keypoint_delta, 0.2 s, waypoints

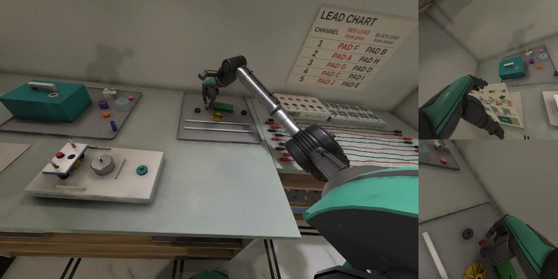R 34 362 604, 0 100 0, -49 1 87, 13, tips 15 27 124, 15 67 125, 6 44 74, -10 40 66, -21 39 59. L -497 40 198, 0 100 -1, 50 -1 -86, 96, tips 15 12 123, 21 -106 124, 4 -106 125, -13 -107 122, -28 -104 102. Base. Head -31 33. Camera 1220, 8 69 72, 99 -11 0

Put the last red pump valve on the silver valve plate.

R498504501498501504502501497t500500500i500500500m500500500r500500500l500500500 L500500500 B500500500
